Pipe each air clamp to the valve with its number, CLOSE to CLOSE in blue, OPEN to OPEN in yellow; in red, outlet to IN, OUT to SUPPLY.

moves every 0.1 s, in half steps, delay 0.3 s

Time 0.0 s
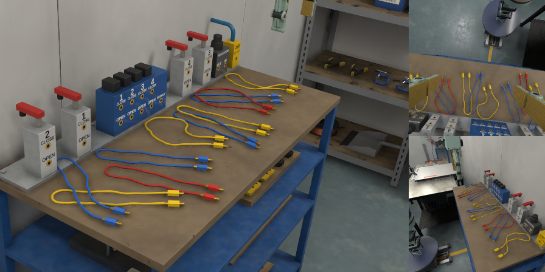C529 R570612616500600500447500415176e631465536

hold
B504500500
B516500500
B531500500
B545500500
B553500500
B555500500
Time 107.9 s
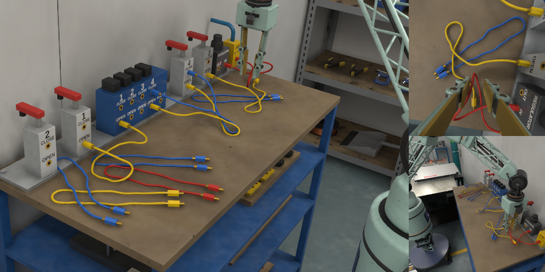C529 R558688716500600500413500550036e593540624

R506498498
R512496495
R519488488
R525482484
R532470479
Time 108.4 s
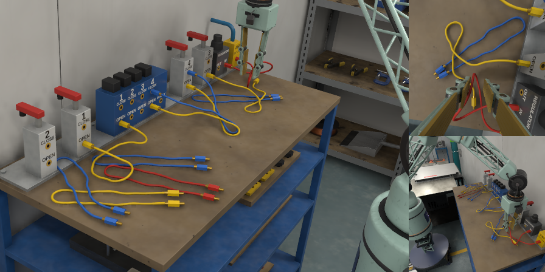C529 R558688716500600500413500550036e594539623

R537460481
R533454483498502500500
R525456488
R517468493
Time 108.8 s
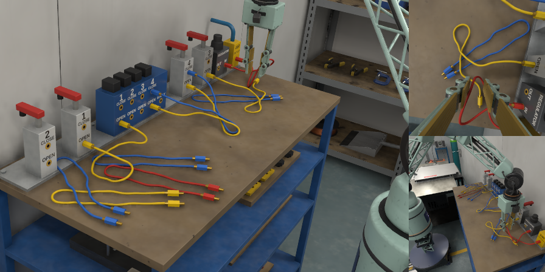C529 R563684713500600501413500550036e597534620

R510480495
R504492500
R502498500
hold
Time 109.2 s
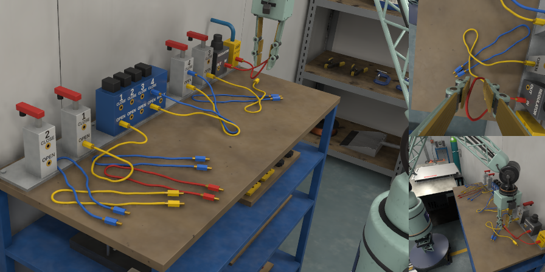C529 R569676710499600501414499551036e602528616

hold
R507500507
R520502518
R537504535
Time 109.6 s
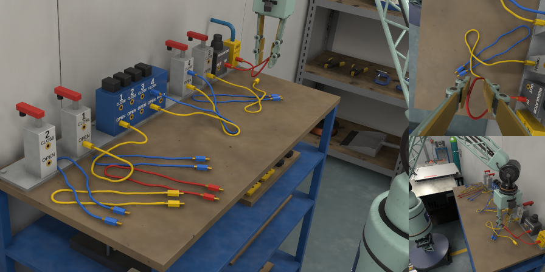C529 R570674710500600500414500551036e602527615

R552504548
R563506557
R567508557
R570510551
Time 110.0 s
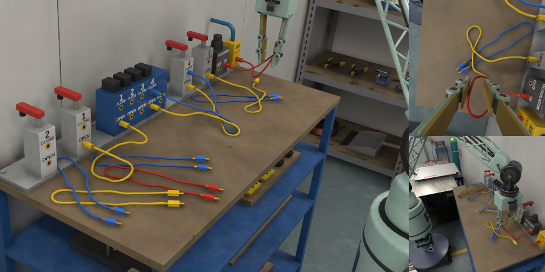C529 R574675714500600500414500550036e604529618

R573508538
R570504518
R560496501502500500514
R543492490
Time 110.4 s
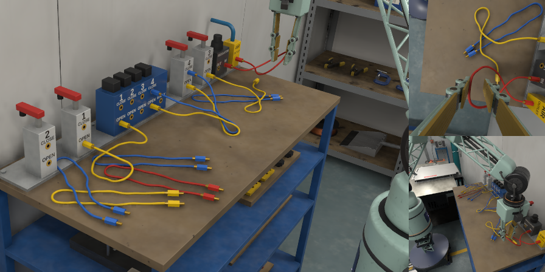C529 R587676725500600499414500551036e611535625

R527494490502500498500
R511498493
hold
hold
